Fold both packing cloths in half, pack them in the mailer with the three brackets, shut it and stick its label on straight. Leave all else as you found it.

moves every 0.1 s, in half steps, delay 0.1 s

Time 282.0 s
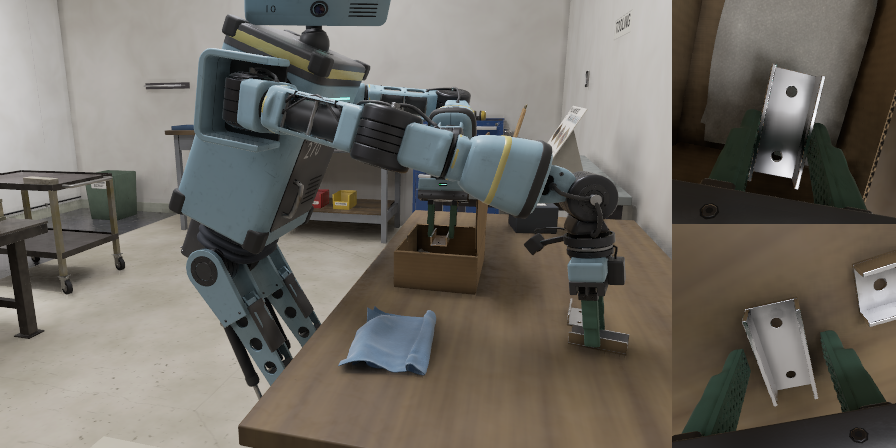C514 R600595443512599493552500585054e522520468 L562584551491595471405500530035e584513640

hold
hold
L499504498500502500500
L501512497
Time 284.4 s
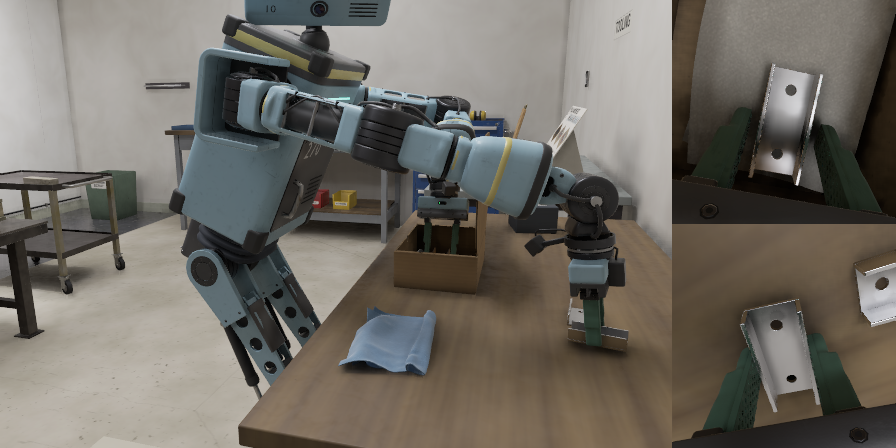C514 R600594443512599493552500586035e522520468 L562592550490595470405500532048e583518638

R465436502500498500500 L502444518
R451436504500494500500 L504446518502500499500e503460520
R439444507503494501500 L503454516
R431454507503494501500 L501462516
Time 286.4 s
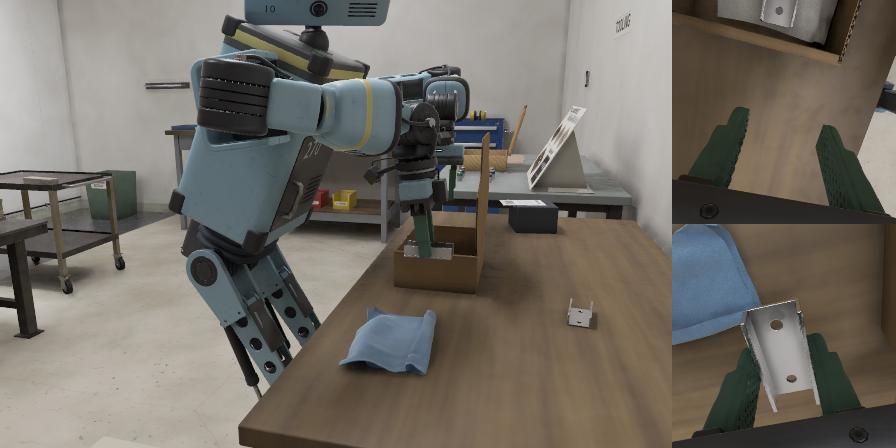C514 R542570479514599495531500595035e469503439 L565566579496599490405500531049e583497658

R522500581 L502498518506500498500
R522500581 L501496516506500498500
R522502581 L503496516506500498500
R522504581 L505498515506500498500
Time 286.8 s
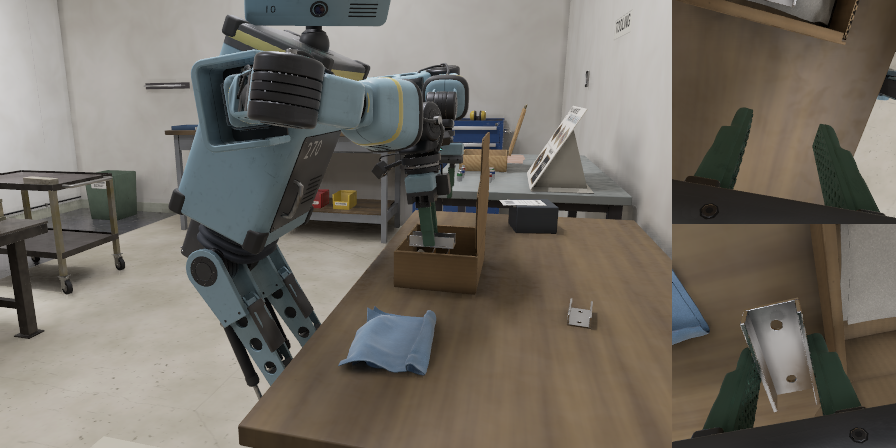C514 R546570496513599495531500595035e485502443 L565565582498600494405500531046e582496660

R522504581e581496537 L505500515506500498503
R521504579e578496543 L504500518506500498500
R520506576e573500545 L504498518506500498495
R520512576e570506548 L503498516
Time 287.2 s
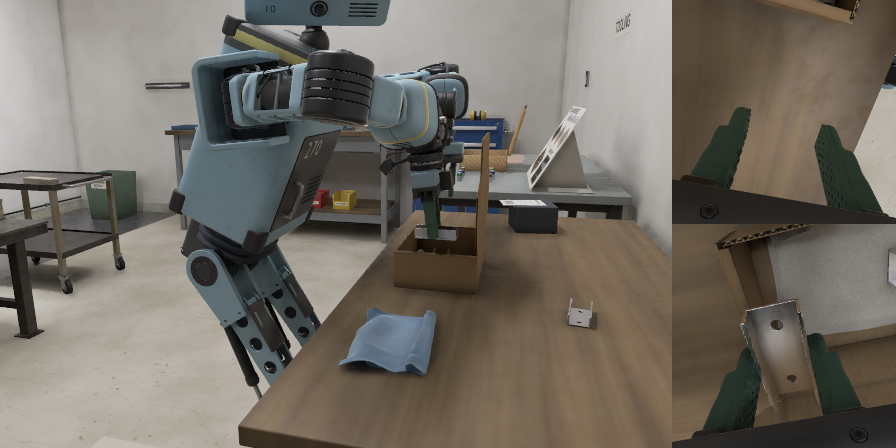C514 R551571514513599495531500595035e503501450 L567565586499600498405500531049e582495661

R521520573 L503500514504500501500
R519540561 L504500511
R516558545 L502502506502500499500
R511554530 L501500502
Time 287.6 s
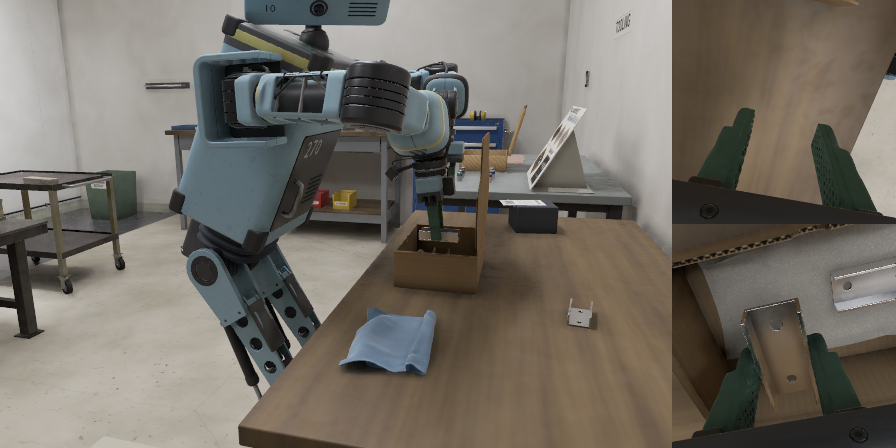C514 R556578528513599495531500595035e517504461 L567565589499600500405499531044e581494663

R505538520
R501520510
hold
hold
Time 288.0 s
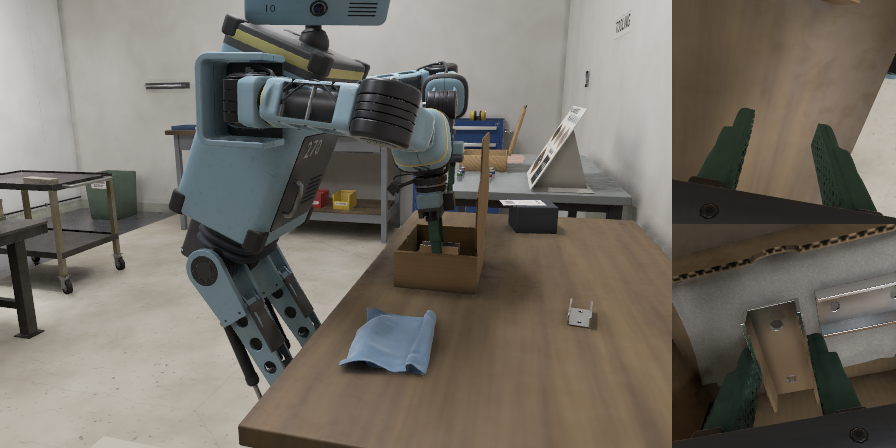C514 R557585532513599496531500595035e522510465 L567565589500600501405500531044e581494663

hold
R501506497
R501514497
R499524498
R500528500e503510503
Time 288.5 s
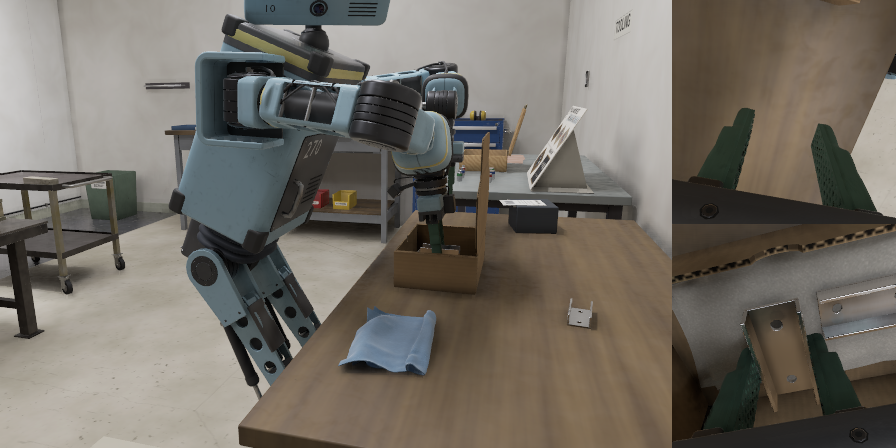C514 R557587531513599496531500595035e521511465 L567565589500600501405500531044e581494663

R500530500e503510503
R499528498
R499522498
R500516500
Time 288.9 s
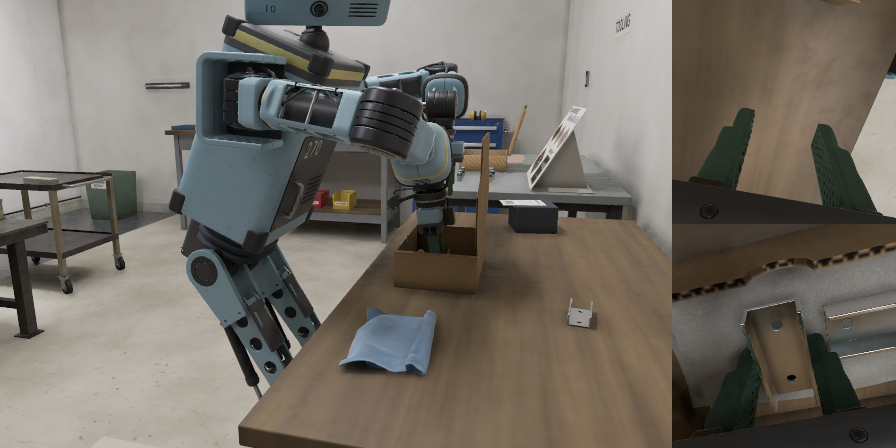C514 R557593531513599496531500595035e522514466 L567565589500600501405500531044e581494663

R500508500501500502500
hold
hold
R500500500
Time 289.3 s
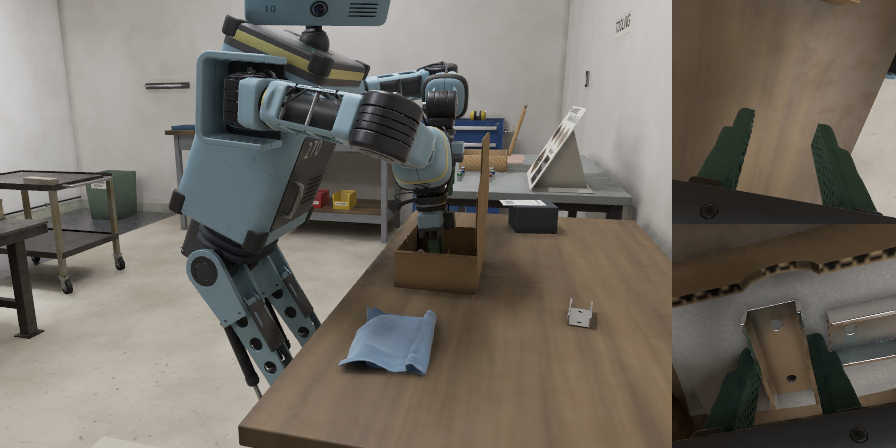C514 R557595531513599496531500595035e522516466 L567565589500600501405500531044e581494663

R500500500500500500514
R500500500500500500508
hold
hold
hold
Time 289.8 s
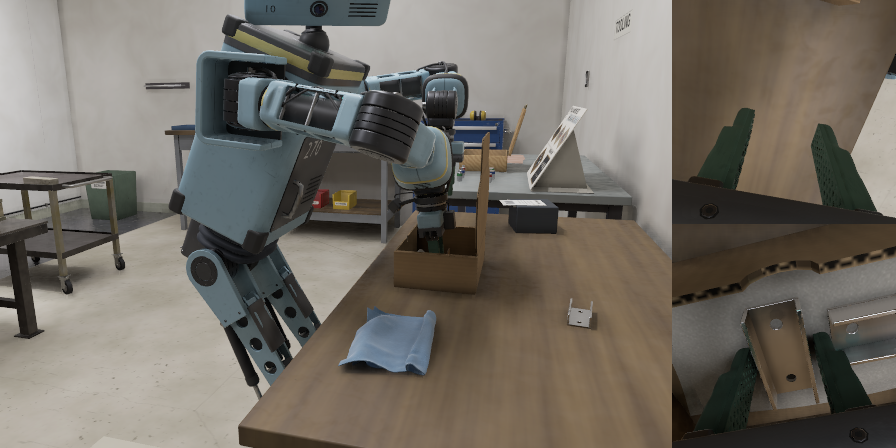C514 R557595531513599496531500595043e522516466 L567565589500600501405500531044e581494663

hold
R497478503
R493454505499498498500
R492430494
R489418481e481446477
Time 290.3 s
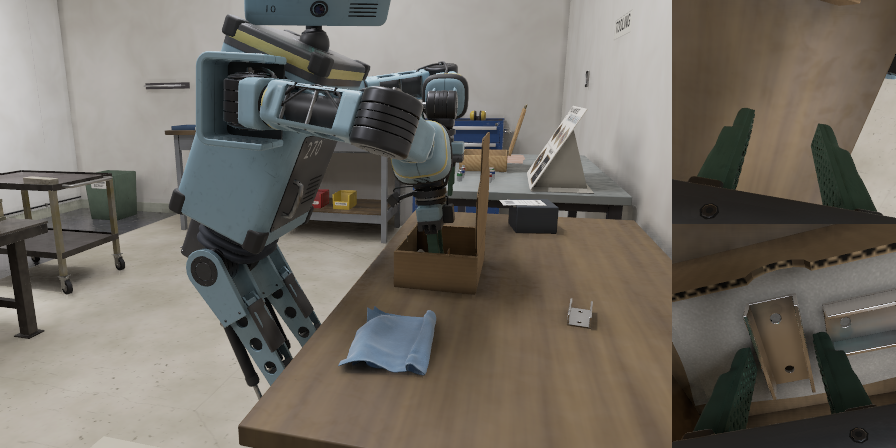C514 R556590532513599496531500595043e522513465 L567565589500600501405500531044e581494663

R486420460
R480432441501498502504
R474458424501492502500
R472480412500484500500
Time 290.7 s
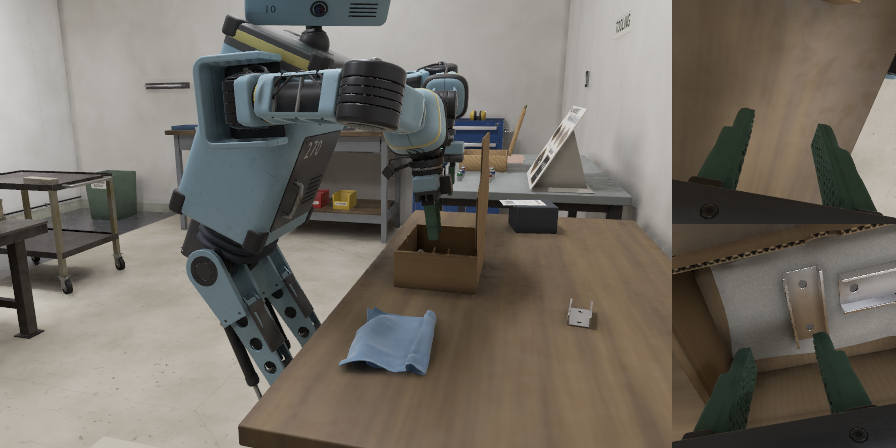C514 R553574524514599496530500595047e514503457 L567565589500600501405500531044e581494663

R472494408500482500500e404492443
R474498407498484501500e405494453
R475498409498484501500e406500461
R477496409500484500504e404502468
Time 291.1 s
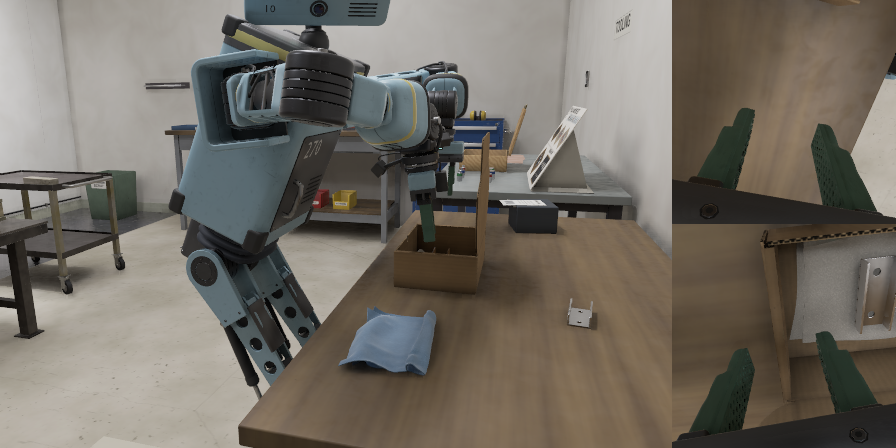C514 R547571504514599498518500598047e493501446 L567565589500600501405500531044e581494663

R480496405500486500500
R483494402498484501500
R483498404498480501500
R489498408500478500500
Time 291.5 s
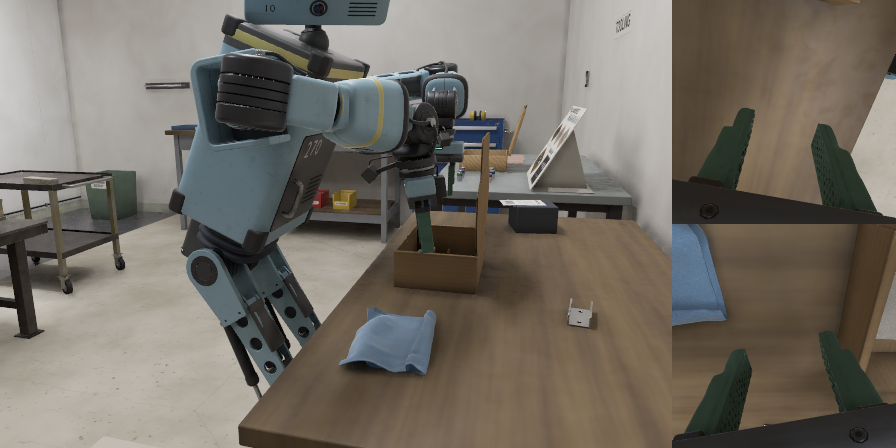C514 R542570484514599500506500600051e473502440 L567565589500600501405500531044e581494663

R501500425500472500500
R516500443498468501500
R534500452498468501500
R551500451500466500504e535492503
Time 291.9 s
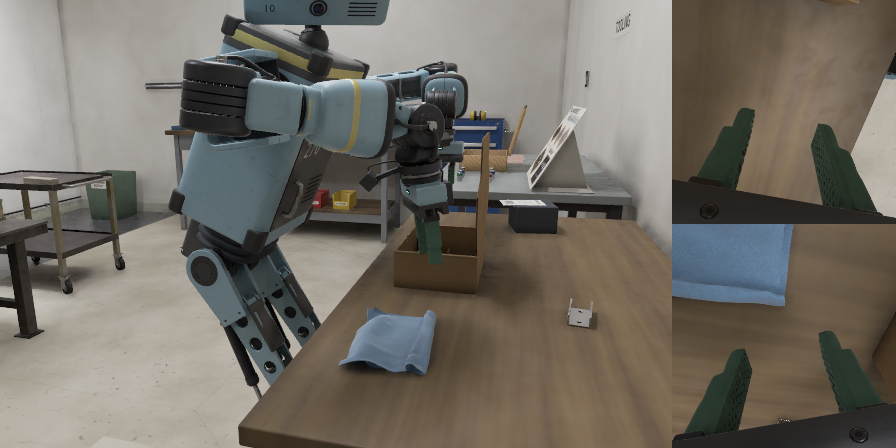C514 R542570467514599502486500599051e463503439 L567565589500600501405500531044e581494663

R563502450500466500500e548490504
R572502452497466499500e562492508
R577504454497468499500
R578504456500468500500
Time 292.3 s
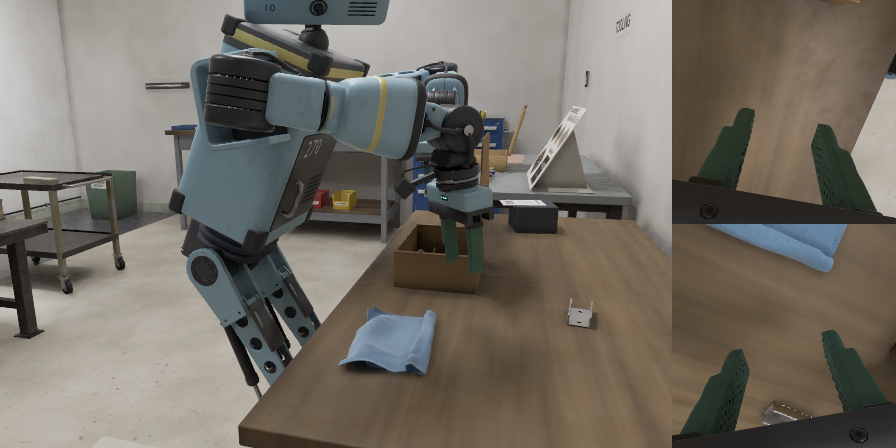C514 R555570457513599506462500592055e473502440 L567565589500600501405500531044e581494663

R574506464500466500500
R572508471499466498503
R574510487499466498500
R577510507497468499496e582506535
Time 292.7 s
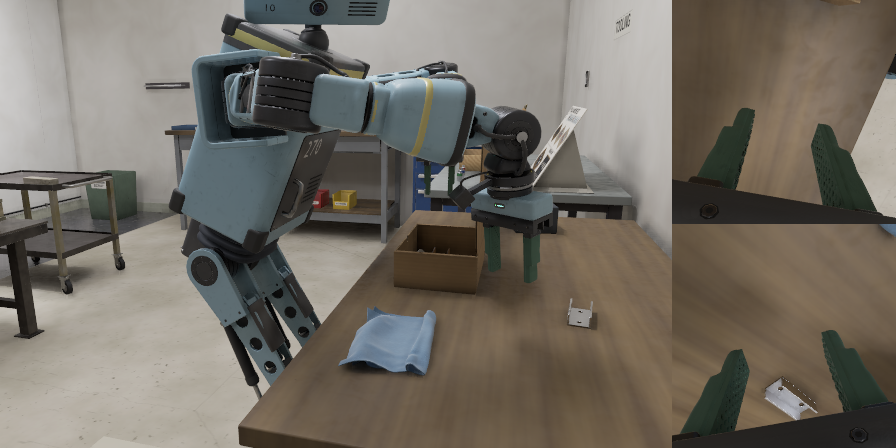C514 R571571448511599509440499580058e489503444 L567565589500600501405500531044e581494663

R579514525497468499500e589510543
R582518539498468501500e587516554
R578522547500468500500e585520561
R571530552499468498500e577524562
